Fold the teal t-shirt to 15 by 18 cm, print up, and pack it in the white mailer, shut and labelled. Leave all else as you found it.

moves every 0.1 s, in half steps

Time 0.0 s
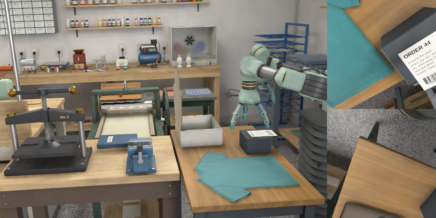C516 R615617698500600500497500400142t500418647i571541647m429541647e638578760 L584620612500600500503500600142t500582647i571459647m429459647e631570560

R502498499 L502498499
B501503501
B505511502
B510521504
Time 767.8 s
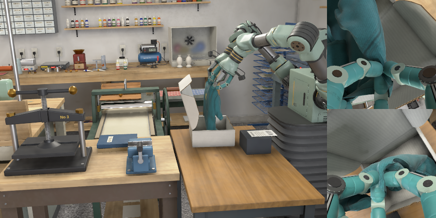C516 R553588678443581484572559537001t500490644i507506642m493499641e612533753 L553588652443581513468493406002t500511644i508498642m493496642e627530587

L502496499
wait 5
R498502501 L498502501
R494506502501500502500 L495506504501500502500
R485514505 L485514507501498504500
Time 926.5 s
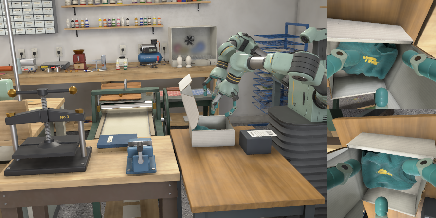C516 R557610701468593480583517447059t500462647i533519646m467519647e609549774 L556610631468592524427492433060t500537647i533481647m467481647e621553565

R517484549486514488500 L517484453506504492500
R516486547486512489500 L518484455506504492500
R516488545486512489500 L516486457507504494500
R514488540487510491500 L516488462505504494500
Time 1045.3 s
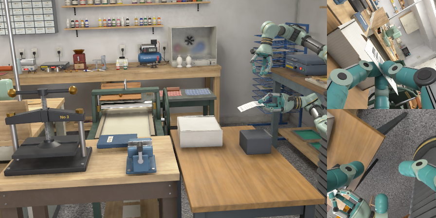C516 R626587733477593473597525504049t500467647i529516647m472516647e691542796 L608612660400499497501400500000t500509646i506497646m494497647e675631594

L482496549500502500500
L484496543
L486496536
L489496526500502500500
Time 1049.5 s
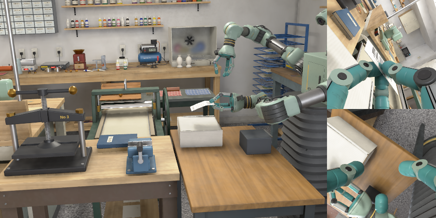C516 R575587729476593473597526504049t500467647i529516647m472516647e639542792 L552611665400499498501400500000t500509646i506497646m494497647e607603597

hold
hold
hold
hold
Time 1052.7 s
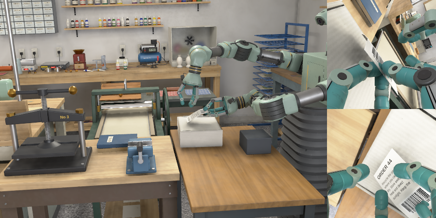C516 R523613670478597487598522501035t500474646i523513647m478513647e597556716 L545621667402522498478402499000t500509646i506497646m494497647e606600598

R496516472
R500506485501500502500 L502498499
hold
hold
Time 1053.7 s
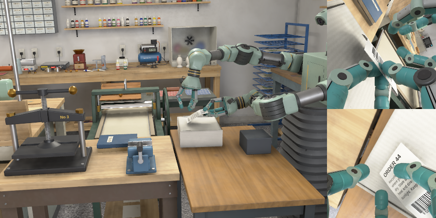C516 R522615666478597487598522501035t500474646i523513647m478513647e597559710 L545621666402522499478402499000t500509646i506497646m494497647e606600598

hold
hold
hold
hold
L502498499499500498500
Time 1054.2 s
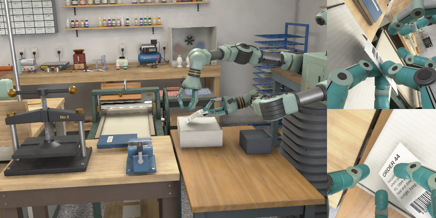C516 R523615667478597487598522501035t500474646i523513647m478513647e597558711 L545622667403522499478402499000t500509646i506497646m494497647e606600598

R505500503 L502500501
R505504503 L502502501499498496500
R507508502 L502506501501498496500
R507510502 L502510501500498494500
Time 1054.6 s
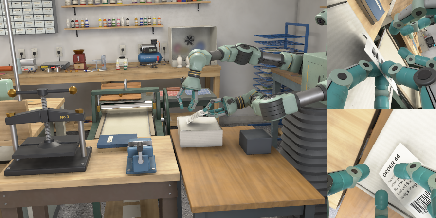C516 R523617667478597487598522501035t500474646i523513647m478513647e597559711 L545623667403525498475403499000t500509646i506497646m494497647e606600599

R506510500 L502510499500500494500
R506512500 L502508501
R506512500 L502506499501500496500
R504512501 L502506499
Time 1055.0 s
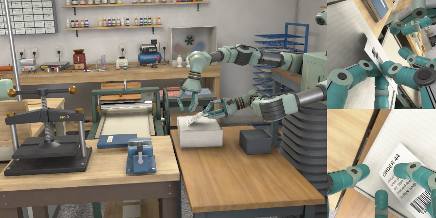C516 R523619667478597487598522501035t500474646i523513647m478513647e596560711 L545625667404528498472404499000t500509646i506497646m494497647e606600599

R505512503 L504506501501500496500
R505512503 L504506501499500496500
R507512502 L504506501499500496500
R504512501 L504506501499500496500
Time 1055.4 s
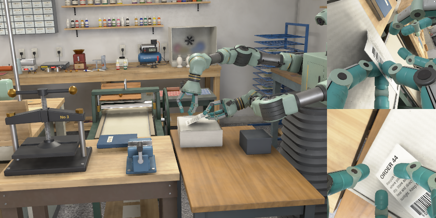C516 R523621667478597487598522501035t500474646i523513647m478513647e596561712 L545626667405530498470405499000t500509646i506497646m494497647e606601599

R504512501 L506506500e498494501
R504512501502500499500 L506506500501500496500
R506512500 L508506500
R506512500 L506506500501500496500
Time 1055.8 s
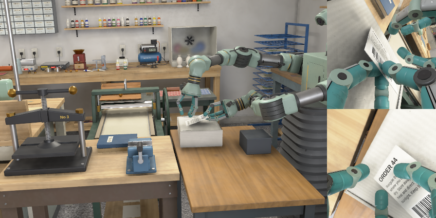C516 R523624667479597488598522501035t500474646i523513647m478513647e596563711 L546628667405532498468405499000t500509646i506497646m494497647e606600599

R506512500 L508506500
R505512503 L508506500499500496500
R505508503 L508506500499500496500
R505506503
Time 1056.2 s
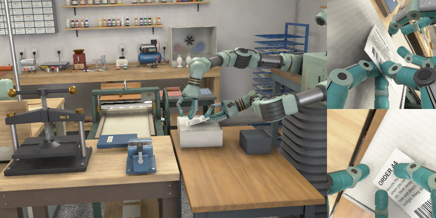C516 R522626667478597488598522501035t500474646i523513647m478513647e596564712 L547630667406534498466406499000t500509646i506497646m494497647e606601599

hold
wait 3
R506498500
R506500500
R506502500
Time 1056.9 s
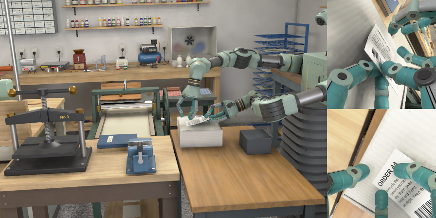C516 R523627667479597488598522501035t500474646i523513647m478513647e596564712 L547630667406534498466406500000t500509646i506497646m494497647e606601599

R506504500
R506506500
R506508500498502501500
R505510503
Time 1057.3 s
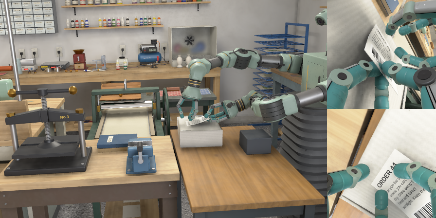C516 R523628667479597488598522501035t500474646i523513647m478513647e595565712 L547630667406534498466406499000t500509646i506497646m494497647e606601599

R505512503
R505512503
R506512500
R506510500
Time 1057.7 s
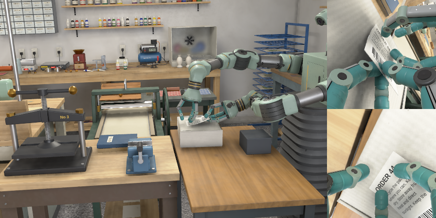C516 R523631667478597487598522500035t500474646i523513647m478513647e595566713 L547630667406534498466406500000t500509646i506497646m494497647e606601599

R506510500
R506508500
R506510500
R504496501
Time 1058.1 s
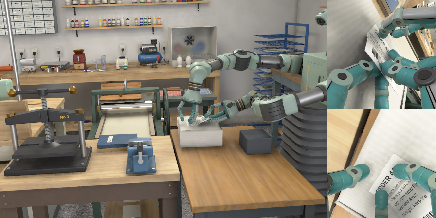C516 R523632667478597488598522500034t500474646i522512646m478513647e595567713 L547630667406534498466406500000t500509646i506497646m494497647e606601599

Ri501502501
hold
Ri501502501
hold
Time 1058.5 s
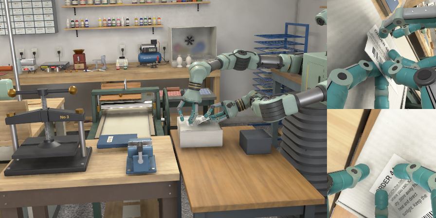C516 R523632667478597488598522500035t500474646i522513646m478513647e595567713 L547630667406534498466406500000t500509646i506497646m494497647e606601599

hold
R504500501502500501500
R506500498507500502500i501501501
R505502496513500500500
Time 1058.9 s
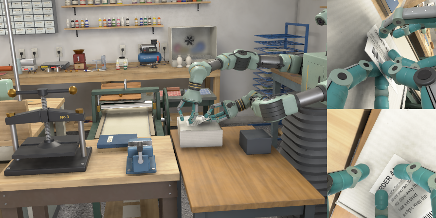C516 R523632667478597489598522500035t500474646i522513647m478513647e595566712 L547630667406534498466406500000t500509646i506497646m494497647e606601599

R505504496517500501500
R505504496517502501500
R506504498513502500500i502501501
hold
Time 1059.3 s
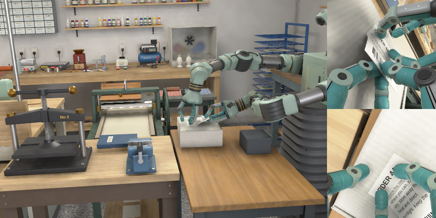C516 R523632667478597498597523502035t500474646i522513647m478513647e596567706 L547630667406534498466406499000t500509646i506497646m494497647e606601599

Ri502502501
hold
Ri502502501
R504502501
Ri503502501
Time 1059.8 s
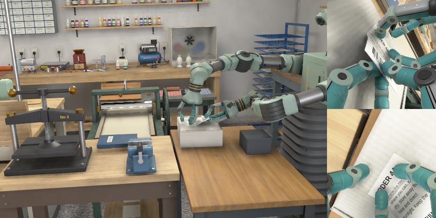C516 R523632666478597499597522502035t500474646i522513647m478513647e596567704 L547630667406534498466406500000t500509646i506497646m494497647e606601599

hold
Lt500492496i491505494m511506493
Lt500497499i497502498m504502498
Lt500501500i501500500m499500500
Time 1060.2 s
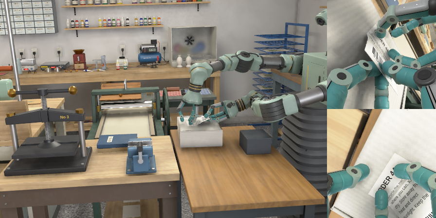C516 R523632666478597499597522502035t500474646i522513647m478513647e596568704 L547630667406534498466406500000t500509647i506496646m494497647e606601599

Lt500502500i502499500m498499500
Lt500503500i502499500m497498500
Lt500504500i503498500m496498500
Lt500511500i510494500m486492500
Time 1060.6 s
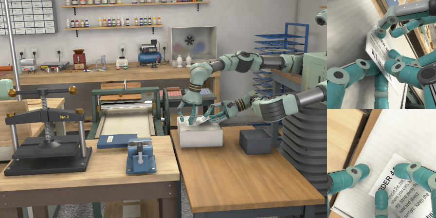C516 R523632666478597499597522502035t500474646i523513647m478513647e596568704 L547630667406534498466406499007t500514647i509494646m492495646e606601599

Lt500509500i512493500m484491500
Li509495501m484491500
Li504498501m488494500
Ri500502500 Lm491497501
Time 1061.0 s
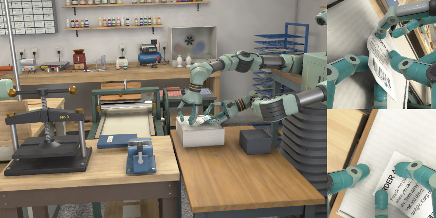C516 R523632666478597499597522502036t500474646i525513647m478513647e596568704 L547630667406534498466406500030t500522647i519489647m479486645e606601599

hold
Ri499502500 L502496501
Lm496501502
Ri498502501m499500500
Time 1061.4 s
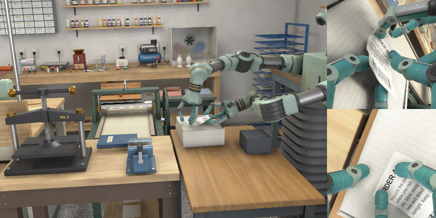C516 R523632666478597499597522502036t500474646i524513646m478513647e596568704 L547630667406534498466406500033t500522647i519489647m475486646e606601599

L501496502m502502501
Ri498502501m499501500 Lm506502500
L502494499m506502500
Ri498502500
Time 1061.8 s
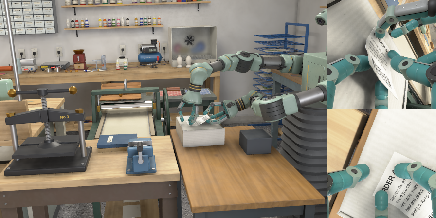C516 R523632667478597499597522502036t500474646i523513647m477513647e596568704 L547629667406534498466406500029t500522647i519489647m480488647e606601599

L504494499
R506502500500500500500i498501500 L506496500
Rm500499500 L513496500
L517496501
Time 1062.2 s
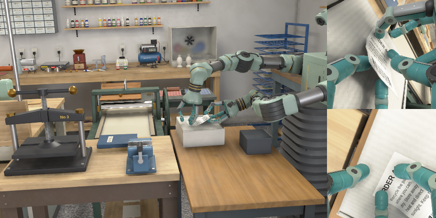C516 R523632667478598500598522502036t500474646i522513646m477513646e596568704 L548629667406534498466406500028t500522647i519489647m481489647e606601599

L523496499
L525496499
Ri499501501 L527498500
L529496500
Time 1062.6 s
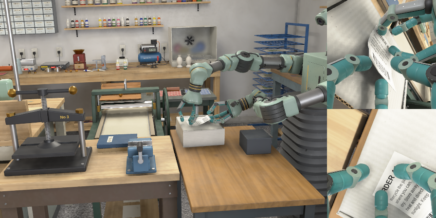C516 R523632667478598500597522502035t500474646i522513647m477513646e596568704 L552629667406534498466406499028t500522647i519489647m481489647e607603599

L530496501
L529494500t500501500i501500500m499500500
Ri500501500 L529492498
L531488493500502500500
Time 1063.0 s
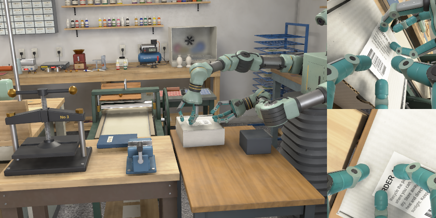C516 R523632667478598500598522502035t500474646i522513647m477513646e596568704 L557628667406534498466406499030t500523647i520489647m480489647e608606599

L534484488
L537482483501504498500
Ri501501500m500501500 L537478478501504498500
L537476476499504496500
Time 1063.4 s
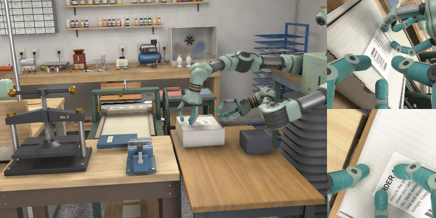C516 R523632667478598500598522502035t500474646i522513646m478513646e596568704 L563625664407536500464407500030t500523647i520489647m480489647e609607595

Ri501501501 L535476477499504496500
L532476480499504498500e501486475
L524482482499504498500e501486477
L517484488
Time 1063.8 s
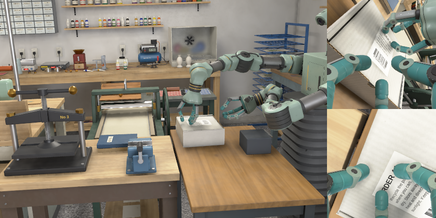C516 R523632667478598500597522502035t500474646i522513647m478513646e596568704 L567622660407537503463407501030t500523647i520489647m480489647e609607591

hold
hold
L502498501500500500500
L502498501
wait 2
R504502501
R504504501
hold
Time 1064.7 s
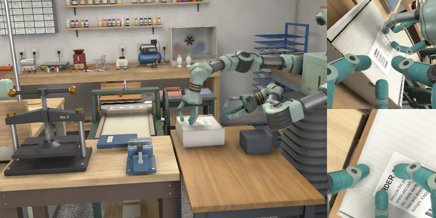C516 R523632667478598500597522502035t500474646i522513647m478513646e596568704 L568621660407537503463407501030t500523647i520489647m480489647e610607590

hold
Ri502502500
hold
Ri502502501
Rm499500501
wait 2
R505502503 L503494495t500508500i506496500m494496500
R505498503 L501490489t500516500i514492500m486492500
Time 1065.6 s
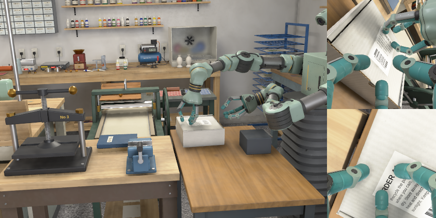C516 R523632666478598499598522502035t500474646i523513646m478513646e596568704 L568621660407537503463407501038t500527647i523487647m477487647e610606590

R504492501 L499484477500502500500t500518500i516491500m484490500
R504488501 L498480467
R506484500i501501501 L498474452499502498500
R507484502i499499500 L498468444499504498500
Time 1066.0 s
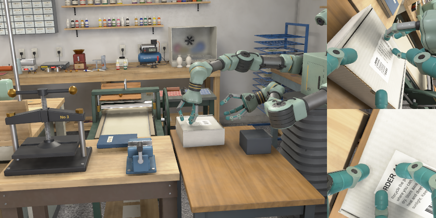C516 R523631666478598499598522502037t500474646i524515647m477513647e596567704 L567618653408538504462407502069t500542647i537479647m463479647e611603584

R509488503 L495462435
R511494503500498500500 L493460429501504498500
R516498504i499499499 L492458425501504498500
R519498507499496498500 L493456421499504496500
